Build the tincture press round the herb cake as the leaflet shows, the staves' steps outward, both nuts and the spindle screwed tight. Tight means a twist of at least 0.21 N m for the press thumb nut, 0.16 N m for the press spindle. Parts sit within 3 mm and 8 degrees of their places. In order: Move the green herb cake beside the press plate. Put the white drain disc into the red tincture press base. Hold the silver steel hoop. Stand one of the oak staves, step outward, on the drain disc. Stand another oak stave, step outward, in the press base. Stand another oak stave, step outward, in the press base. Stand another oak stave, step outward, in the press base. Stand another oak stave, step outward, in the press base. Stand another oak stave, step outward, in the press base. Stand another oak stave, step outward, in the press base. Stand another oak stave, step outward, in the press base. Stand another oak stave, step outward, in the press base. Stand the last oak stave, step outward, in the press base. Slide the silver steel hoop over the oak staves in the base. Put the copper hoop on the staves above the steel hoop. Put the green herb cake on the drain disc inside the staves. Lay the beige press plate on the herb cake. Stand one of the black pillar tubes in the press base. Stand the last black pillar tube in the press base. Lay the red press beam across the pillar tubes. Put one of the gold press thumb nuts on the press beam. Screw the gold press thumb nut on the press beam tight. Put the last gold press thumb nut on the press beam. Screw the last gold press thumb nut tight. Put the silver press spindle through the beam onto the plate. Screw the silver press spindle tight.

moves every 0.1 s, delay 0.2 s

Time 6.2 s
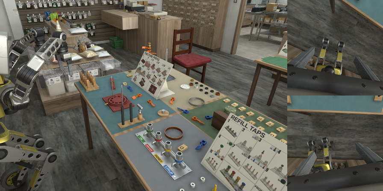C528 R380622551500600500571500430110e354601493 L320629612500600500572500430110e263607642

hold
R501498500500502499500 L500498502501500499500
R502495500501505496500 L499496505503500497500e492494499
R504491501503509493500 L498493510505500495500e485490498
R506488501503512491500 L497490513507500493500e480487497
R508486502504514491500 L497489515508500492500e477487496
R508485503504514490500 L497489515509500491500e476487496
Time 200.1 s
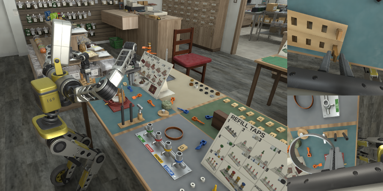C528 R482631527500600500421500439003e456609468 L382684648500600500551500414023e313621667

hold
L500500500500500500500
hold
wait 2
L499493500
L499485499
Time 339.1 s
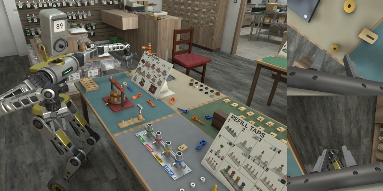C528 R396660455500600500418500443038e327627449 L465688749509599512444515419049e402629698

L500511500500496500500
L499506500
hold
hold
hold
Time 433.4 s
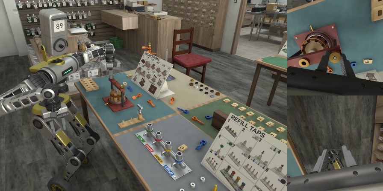C528 R395660455500600500418500443038e327626449 L438659615499600501507499600029e426623683

L502501499499555500500
L502501499499554500500
L502501498499554500500
L501501498499554500500e500500500
L501501498499554500500
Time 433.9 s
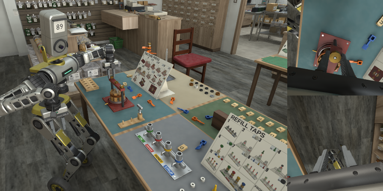C528 R396660455500600500418500443038e327627449 L439659616499600501587500550029e426624683

L501501498499555500500
L501501498499555500500
L501500497499554500500
L501500497499554500500
L501501498499555500500e500501500
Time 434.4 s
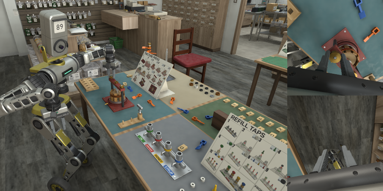C528 R396660455500600500418500443038e327627449 L439659616500600501590500456029e426626683

L500501498499555500500
L500501498500554500500
L501501498500554500500
L501500499500555501500
L501500499500555501500e500501501
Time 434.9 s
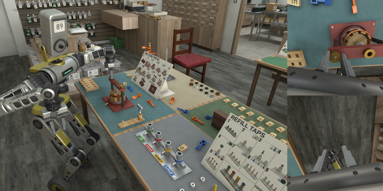C528 R396660455500600500418500443038e327627449 L439659615500600501513501401029e427627683

L501500500499554500500
L501500500499547500500
L501500500500536500500
L501500500500523500500
L501500500500511500500
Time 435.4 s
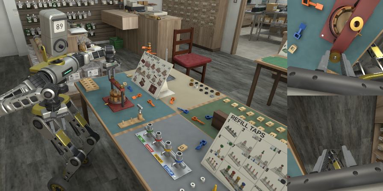C528 R395660455500600500418500443038e327627449 L439659615500600500427500431029e427628682

hold
hold
L501500500500500500515
L501500500500500500512
hold
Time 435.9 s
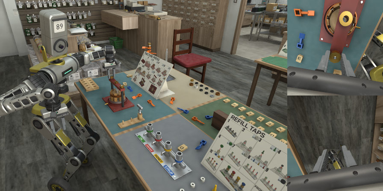C528 R396660455500600500418500443038e327627449 L439659615500600500414500448029e427629682

hold
L500500500500498500500
L500500500500488500500
L500500500500475500500
L500500500500462500500
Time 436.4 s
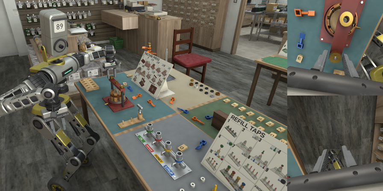C528 R396660455500600500418500443038e327627449 L439659615500600500415500447041e427629682

L500500500500452500500
L500500500500447500500e498495501
L500500500500446500500
L500500500500447500500
L500500500500447500500
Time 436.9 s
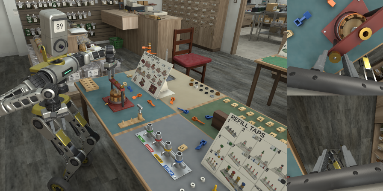C528 R396660455500600500418500443038e327627449 L439659615500600500470500405041e427628682

L500500500500446500500
L500500500500446500500
L500500500500446500500e498495501
L500500500500447500500
L500500500500447500500
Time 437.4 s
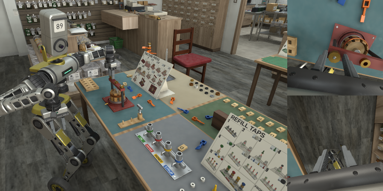C528 R396660455500600500418500443038e327627449 L439659615500600500563500422041e427627683

L500500500500446500500
L500500500500446500500
L500500500500446500500
L500500501500447500500e498495501
L500500501500447500500
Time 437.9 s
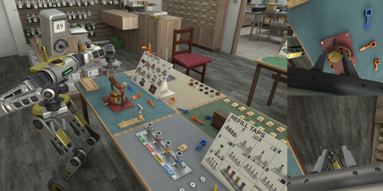C528 R396660455500600500418500443038e327627449 L439659615500600500600500509041e426625683

L500500500500446500500
L500500499500446500500
L500499499500446500500
L499500500500447500500
L500500500500447500500e498495501
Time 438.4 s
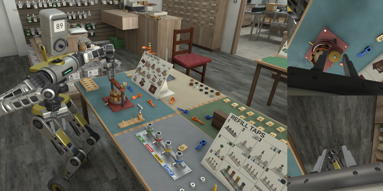C528 R396660455500600500418500443038e327626449 L439659615500600500548500588041e426624684

L500500500501446500500
L501500500500446500500
L501500501500447500500
L501500501500446500500
L500500500500448500500
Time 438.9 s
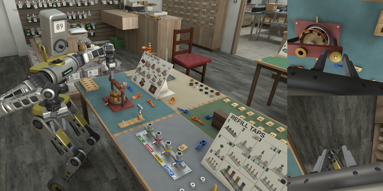C528 R396660455500600500418500443038e327627449 L439659615500600500454500589041e425622684

L500500500500458500500
L500499500500471500500
L500499500500485500500
L500500500500495500500
hold
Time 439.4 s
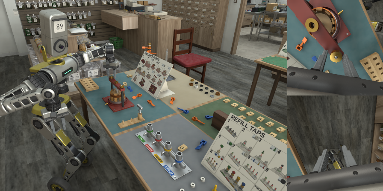C528 R396660455500600500418500443038e327627449 L439659616500600500404500528041e425622684

hold
L500500500500500500495
hold
L500500500500500500495
hold
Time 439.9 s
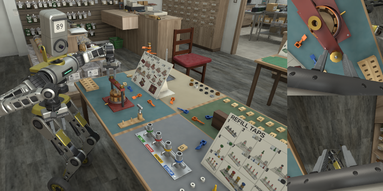C528 R396660455500600500418500443038e327627449 L439659616500600500403500523036e425622684

L501500500500500500495
hold
L502500500500500500495
hold
L502500499500502499500e499496501
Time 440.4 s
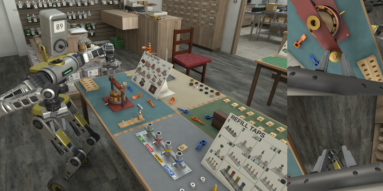C528 R395660455500600500418500443038e327627449 L439659616499600500403499523029e425622684

L502500499500512499500
L502500499500525500500
L501500499500539500500
L501500499499548500500
L501500499499553500500
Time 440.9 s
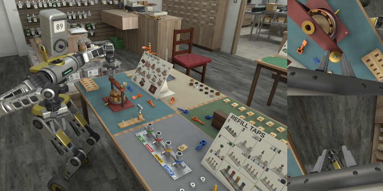C528 R395660455500600500418500443038e327627449 L439659616499600501411499546029e425621684

L500499499499554500500
L500499499500554500500
L500499499500554500500e500499501
L500500499499554500500
L501500500499554500500
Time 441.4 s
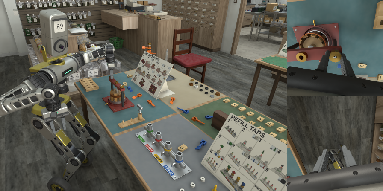C528 R396660455500600500418500443038e327627449 L439659615500600501487499599029e426623683

L501500500499554500500
L501500499500553500500
L501500499500553500500
L501500500499554500500e499500501
L501500500499554500500
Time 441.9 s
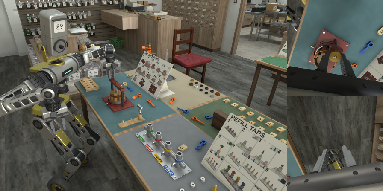C528 R396660455500600500418500443038e327627449 L439659615500600501575500566029e426624683

L501500500500554500500
L501500500500554500500
L501500500500553500500
L502500500500553500500
L502500500500554500500
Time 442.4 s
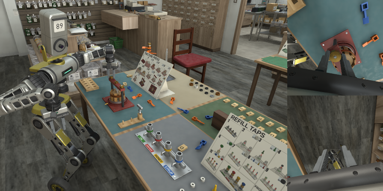C528 R395660455500600500418500443038e327626449 L439659615500600500596500473029e426625683

L502500500500554500500e500500500
L502500499500553500500
L502501499500553500500
L502501499499554500500
L502501499499554500500
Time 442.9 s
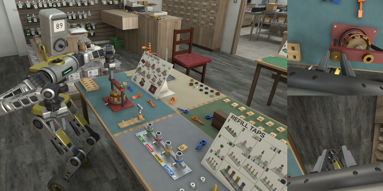C528 R395660455500600500418500443038e327626449 L438659615500600500532501405029e427626683

L503501498499554500500
L502501498500554499500e502501499
L502501498499551499500
L502501498499541500500
L502500498499529500500
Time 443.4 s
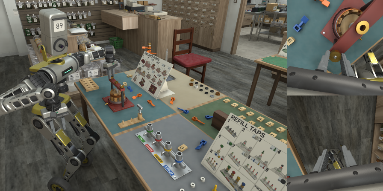C528 R396660455500600499418500443038e327626449 L439660616500600501439500421029e427628682

L502500498499516500500
hold
hold
hold
L501500497499500499515
